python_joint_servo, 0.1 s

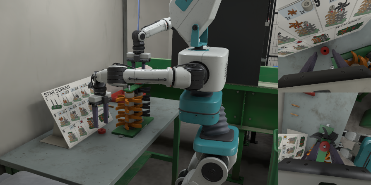R joints 136 21 -123 101 131 -74 147, 416 -86 258, 0 0 -100, -100 -7 0, 42. L joints 92 22 -105 73 96 -77 35, 548 130 60, 0 0 -100, -26 -97 0, 65. Torso joints 337. Base. Camera -137 1348 630, 34 -90 -27, -93 -36 1
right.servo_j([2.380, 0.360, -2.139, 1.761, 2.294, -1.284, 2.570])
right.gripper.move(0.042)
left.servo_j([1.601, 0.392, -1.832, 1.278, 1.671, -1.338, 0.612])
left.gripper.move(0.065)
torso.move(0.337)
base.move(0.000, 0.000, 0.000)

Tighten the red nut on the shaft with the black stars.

right.servo_j([2.384, 0.358, -2.143, 1.762, 2.297, -1.281, 2.599])
right.gripper.move(0.032)
left.servo_j([1.600, 0.392, -1.832, 1.278, 1.670, -1.337, 0.613])
